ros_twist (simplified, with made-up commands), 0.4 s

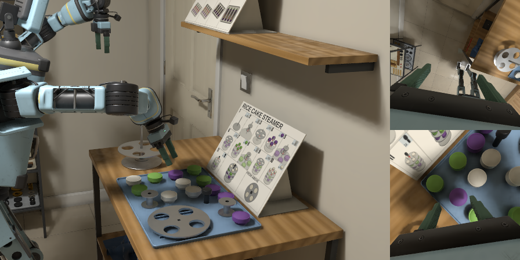R 536 -292 80, 34 -30 -89, -65 -76 0, 69. L 481 310 403, 0 0 -100, 0 -100 0, 110. Base. Camera -163 -1718 725, 46 83 -32, 88 -48 2

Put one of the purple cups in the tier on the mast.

right_twist: {linear: {x: 0.020, y: -0.039, z: -0.038}, angular: {x: -0.08, y: -0.07, z: -0.23}}
right_gripper: {position: 0.069}
left_twist: {linear: {x: 0.000, y: 0.000, z: 0.000}, angular: {x: 0.00, y: 0.00, z: 0.00}}
left_gripper: {position: 0.110}
cmd_vel: {linear: {x: 0.000, y: 0.000}, angular: {z: 0.000}}
